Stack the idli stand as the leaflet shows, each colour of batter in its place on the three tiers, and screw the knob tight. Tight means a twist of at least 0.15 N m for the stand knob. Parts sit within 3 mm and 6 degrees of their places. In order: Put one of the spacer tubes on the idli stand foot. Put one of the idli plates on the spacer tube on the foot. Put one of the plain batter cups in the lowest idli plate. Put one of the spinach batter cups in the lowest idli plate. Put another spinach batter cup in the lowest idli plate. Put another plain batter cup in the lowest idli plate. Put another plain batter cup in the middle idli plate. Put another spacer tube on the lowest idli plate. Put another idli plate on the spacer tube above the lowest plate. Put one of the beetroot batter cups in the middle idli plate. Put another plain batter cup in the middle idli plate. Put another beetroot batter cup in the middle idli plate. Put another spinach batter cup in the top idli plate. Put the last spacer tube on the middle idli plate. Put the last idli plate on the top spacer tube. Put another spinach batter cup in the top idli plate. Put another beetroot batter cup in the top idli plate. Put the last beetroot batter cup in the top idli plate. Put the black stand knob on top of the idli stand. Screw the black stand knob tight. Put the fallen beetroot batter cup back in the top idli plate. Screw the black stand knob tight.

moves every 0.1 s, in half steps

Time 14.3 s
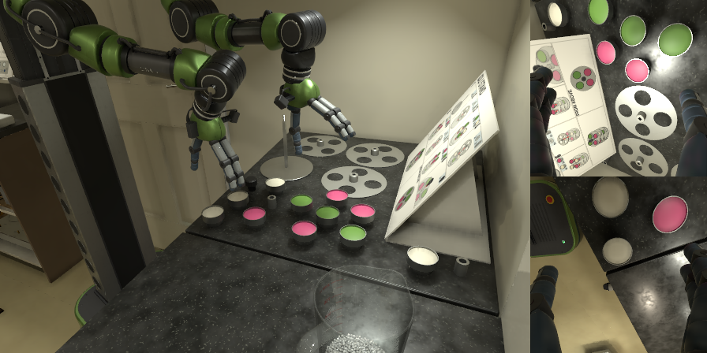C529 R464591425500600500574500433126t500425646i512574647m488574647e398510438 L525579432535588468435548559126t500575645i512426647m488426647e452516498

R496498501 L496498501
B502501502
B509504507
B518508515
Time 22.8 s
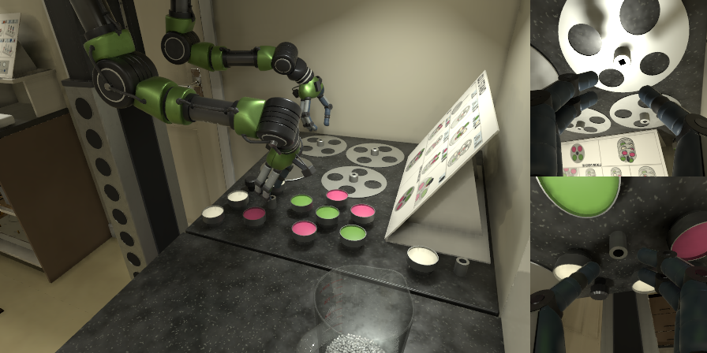C529 R496610436469593522442500419038t500472646i512527646m488527646e423538438 L536603524519594472583500556042t500530646i512471647m488471647e428538551

R500542502
R500538500
R496534501
hold
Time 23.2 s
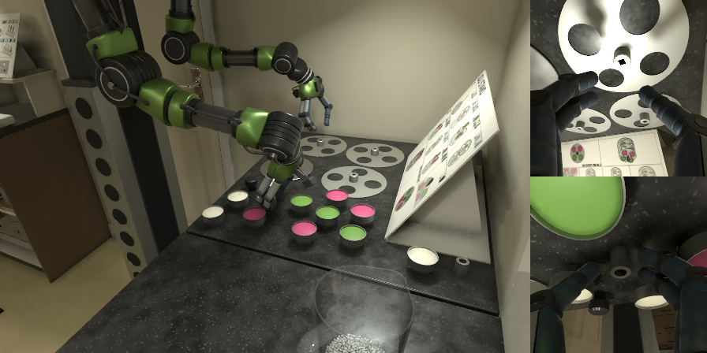C529 R496617436469593522442500419038t500472646i512527646m488527646e425538437 L537603524519594472583500556042t500530646i512471647m488471647e428538551

hold
R498502500
hold
Rt500506500i500495500m500495500
hold
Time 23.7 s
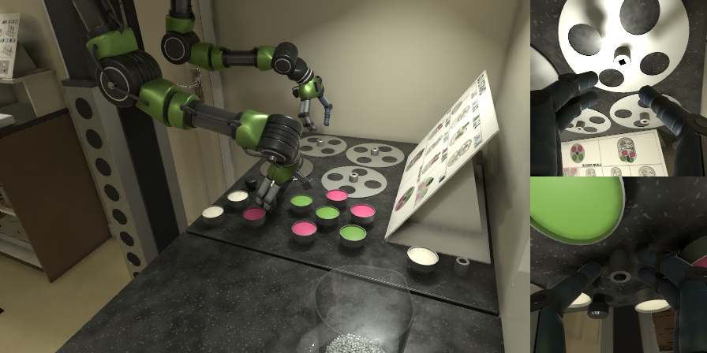C529 R496617436470593522442500419034t500474646i512526646m488525646e426538437 L536603524519594472583500556042t500530646i512471647m488471647e428538551

hold
Rt500506500i500495500m500495500
Rt500506500i500495500m500495500
Rt500506500
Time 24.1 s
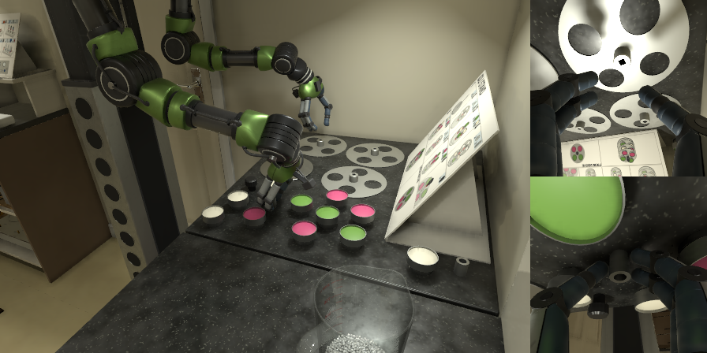C529 R496617436470593522442500419021t500481646i512520646m488520646e426538437 L536603524519594472583500556042t500530646i512471647m488471647e428538551

Rt500506500i500495500m500495500
Rt500506500i500495500m500495500
Rt500506500
Rt500500499i500501500m500495500
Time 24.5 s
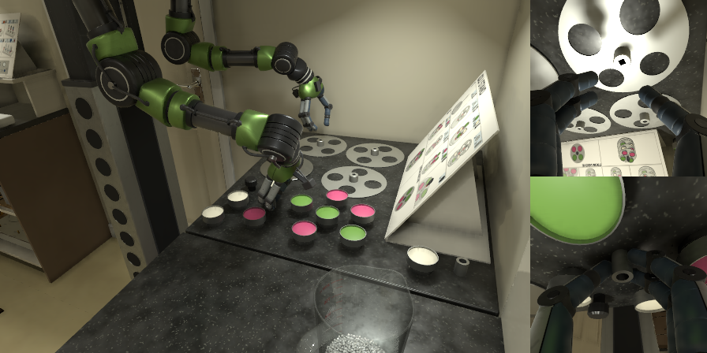C529 R496617436470593522442500419014t500486646i512518647m488516647e426538437 L536603524519594472583500556042t500530646i512471647m488471647e428538551

Rt500504498i500497499m500498499
Rt500510495i500492497m500494497
Rt500516493i500488496m500491496
Ri500487495m500490496
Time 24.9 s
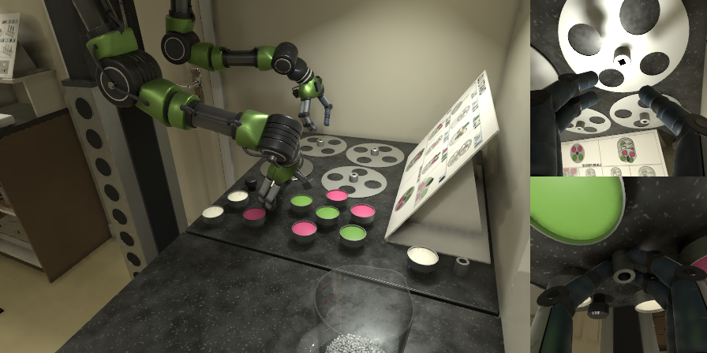C529 R496617436470593522442500419010t500488644i512517647m488514646e426538437 L537603524519594472583500556042t500530646i512471647m488471647e428538551

hold
Ri500486495
R498498500
R498486500
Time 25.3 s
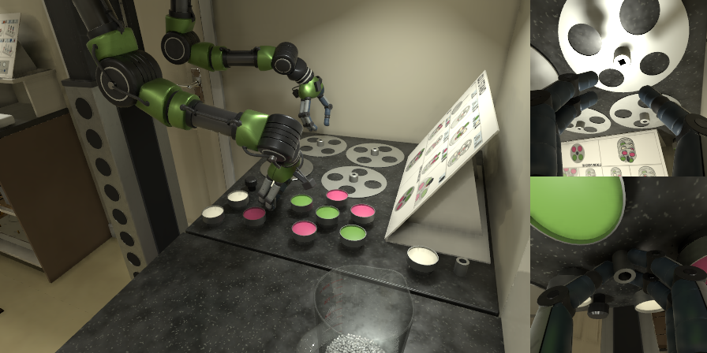C529 R496617436470593522442500419010t500488644i512517646m488514646e426538437 L537603524519594472583500556042t500530646i512471647m488471647e428538551

R496472501
R496452499
R498434500
R502420514498500500500
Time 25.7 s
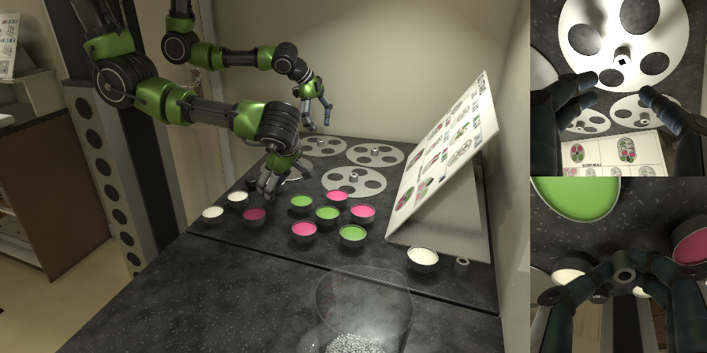C529 R496609435470593522441500419010t500488644i512517646m488514646e423538438 L537603524519594472583500556042t500530646i512471647m488471647e428538551

R506410529496498499500
R511408553494498499500
R514410571494498497500
R516414585494498497500
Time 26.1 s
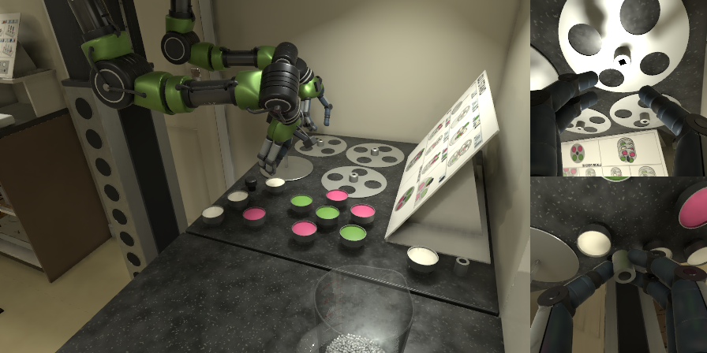C529 R498595444471594518442498418010t500488644i512517646m488513646e420539441 L536603524519594472583500556042t500530646i512471647m488471647e428538551

R515416593494498497500
R515418597494500497500
R519418596491500495500
R522420598493500495500
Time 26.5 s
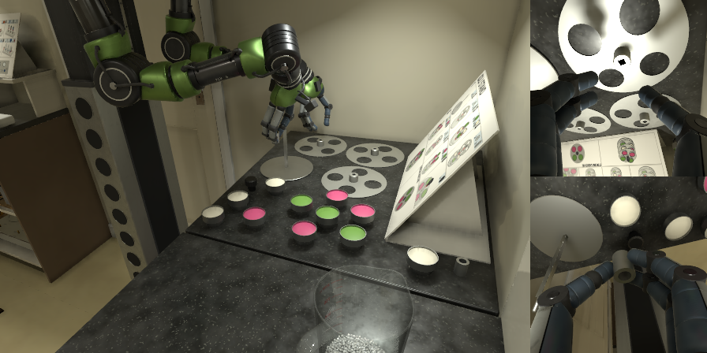C529 R501581459473595513443495418010t500488644i512517646m488513646e420539444 L536603524519594472583500556042t500530646i512471647m488471647e428538551

R522424598493498495500
R522438598495498497500t500512496
R519454596496500499500
R517474591
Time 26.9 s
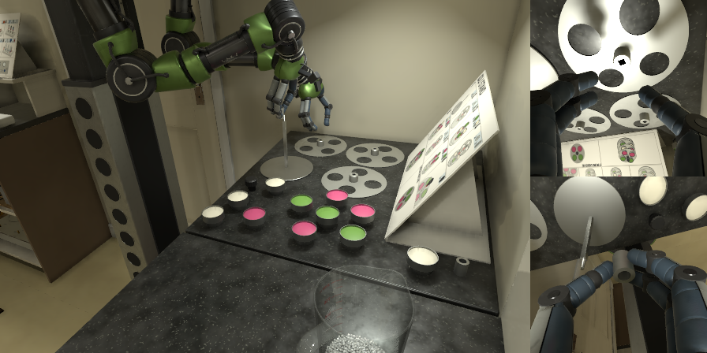C529 R505572475474596510443493418010t500488645i512517646m488513646e425538448 L537603524519594472583500556042t500530646i512471647m488471647e429538551

R515486583 L496498501
R511494565
R509498547
R502500528
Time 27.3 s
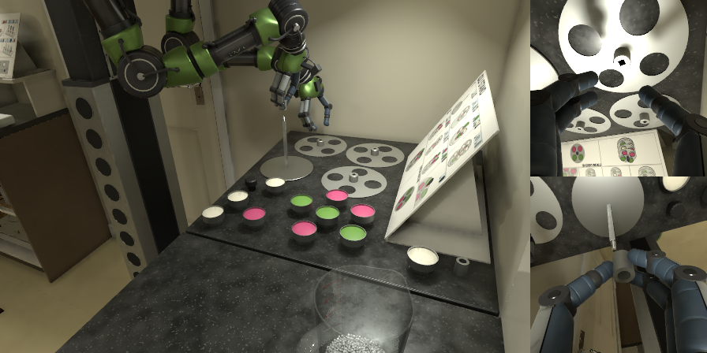C529 R507571486474596509443493418010t500488645i512517646m488513646e429537451 L536603524519594472583500556042t500530646i512471647m488471647e428538551

hold
hold
R498498500
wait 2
R498502500499500496500
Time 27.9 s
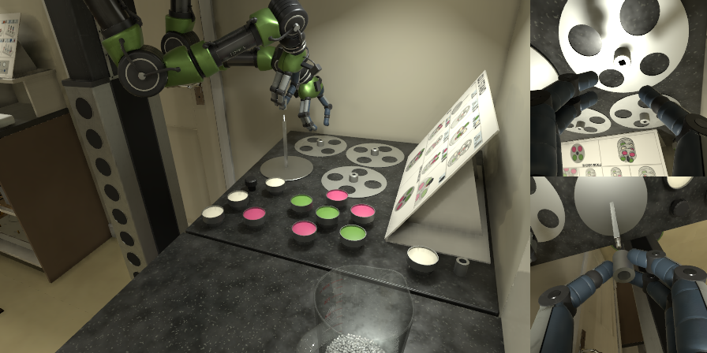C529 R507571487475596510443493418010t500488645i512517646m488513646e429537451 L536603524519594472583500556042t500530646i512471647m488471647e428538551

R498506500499500492500
R496508501499500490500
R496510501501500490500
R496512501501500492500t500512494i500485494m500492497
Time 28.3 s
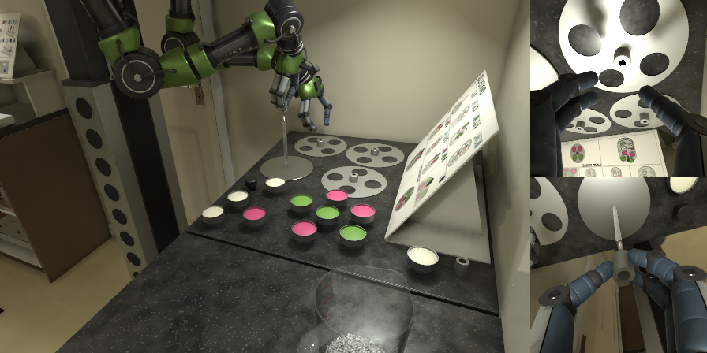C529 R507572487479597509443496418010t500488645i512517646m488513646e427537451 L536603524519594472583500556042t500530646i512471647m488471647e428538551

R498516500
R498518500499500496500
R498520500
R496518501
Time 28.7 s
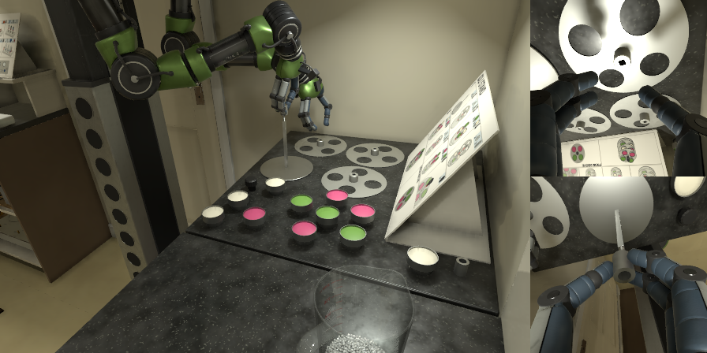C529 R508575487481598509443497418010t500488645i512517646m488513646e425538451 L536603524519594472583500556042t500530646i512471647m488471647e428538551

R496518501
hold
hold
hold
R498500498
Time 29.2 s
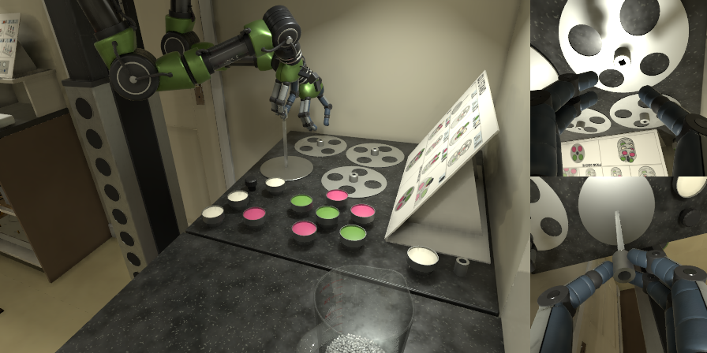C529 R507577487482598509443497418010t500488645i512517646m488513646e424538451 L536603524519594472583500556042t500530646i512471647m488471647e428538551

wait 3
R498500500498500502500
R498504500496500503500
R498506500
R496508499
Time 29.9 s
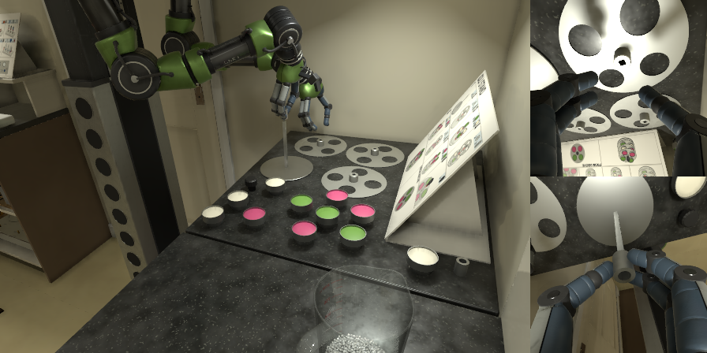C529 R507578487480598508443495418010t500488645i512517646m488513646e425538451 L536603524519594472583500556042t500530646i512471647m488471647e428538551

R496508499
R496510499
R498512500
R500512500
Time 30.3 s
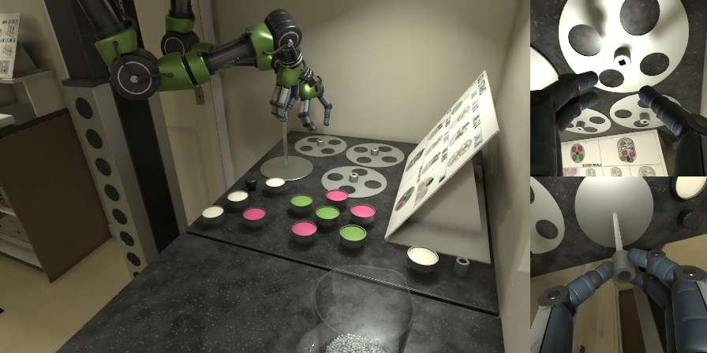C529 R507580487480598508443495418010t500488645i512517646m488513646e425538451 L536603524519594472583500556042t500530646i512471647m488471647e428538551

R500514500t500511496
R500514500
R498512500
hold
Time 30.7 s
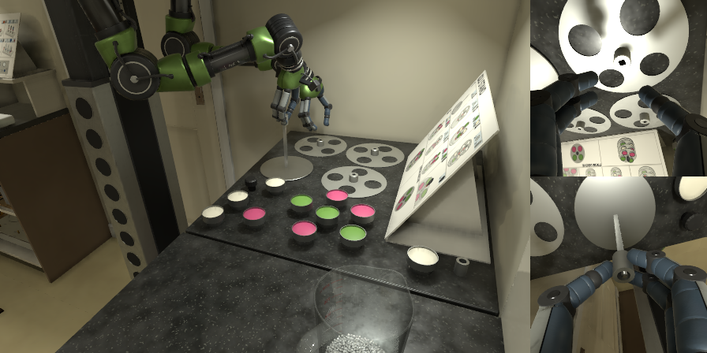C529 R508582487480598508443495418010t500488645i512517646m488513646e425538451 L536603524519594472583500556042t500530646i512471647m488471647e428538551

hold
hold
hold
R496510499
R496520499
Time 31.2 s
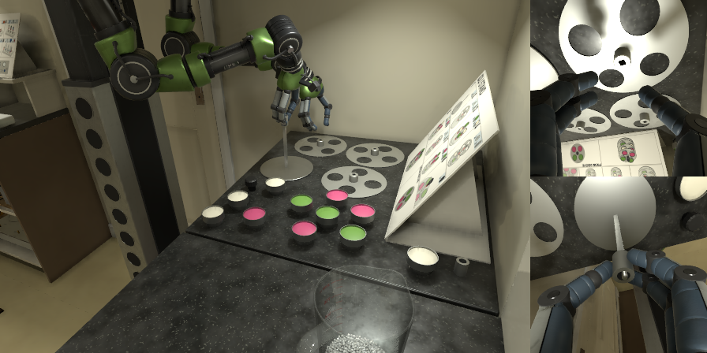C529 R507583487480598508443495418010t500488645i512517646m488513646e424538451 L536603524519594472583500556042t500530646i512471647m488471647e428538551

R496532499
R498538498
R498542498
R498544498
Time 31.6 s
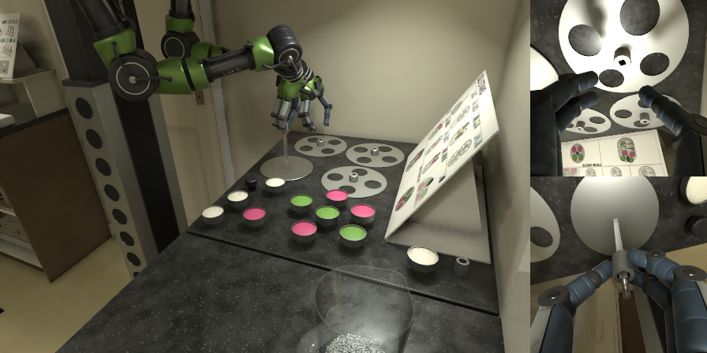C529 R507589487480598508443495418010t500488645i512517646m488513646e424538451 L536603524519594472583500556042t500530646i512471647m488471647e428538551

R496546499
R496546499
R496544501
R498538500t500509496i500488495m500495498
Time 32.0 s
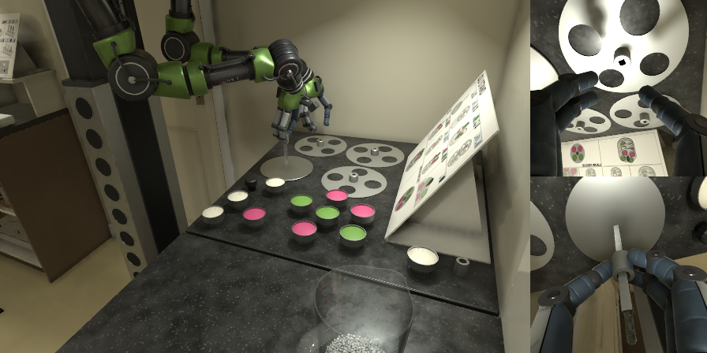C529 R507597487480598508443495418010t500488645i512517646m488513646e424538450 L536603524519594472583500556042t500530646i512471647m488471647e428538551

R498524500t500503499i500496499m500498500
R498512498t500499500i500501500m500501500
Rt500498500i500502500m500502500
Rt500497500i500503500m500503500
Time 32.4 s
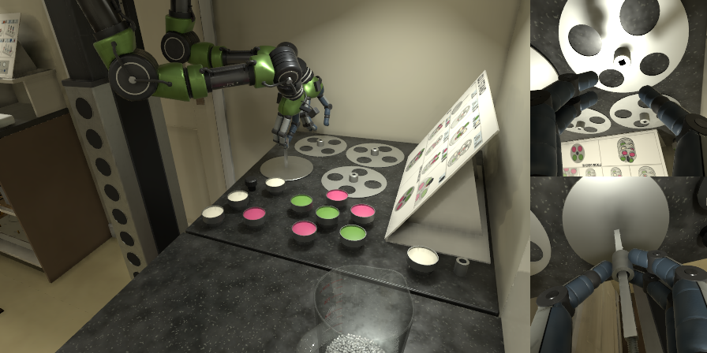C529 R507600487480598508443495418013t500486645i512519647m488514646e424538450 L536603524519594472583500556042t500530646i512471647m488471647e428538551

Rt500496500i500504500m500505500
Rt500487500i500511500m500512500
Rt500489500i500508500m500509500
Ri500503500m500507501
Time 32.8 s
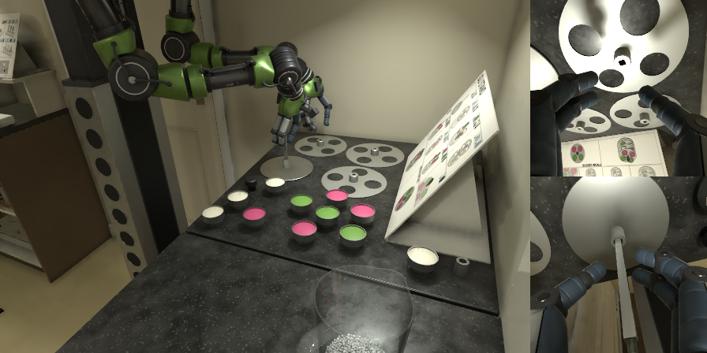C529 R507600487480598508443495418032t500476646i512527647m488523646e424538450 L536603524519594472583500556042t500530646i512471647m488471647e428538551

hold
hold
hold
R507496493t500499500m500501500 L500500500502502502500
R518494485i500501500 L500502500505504503500
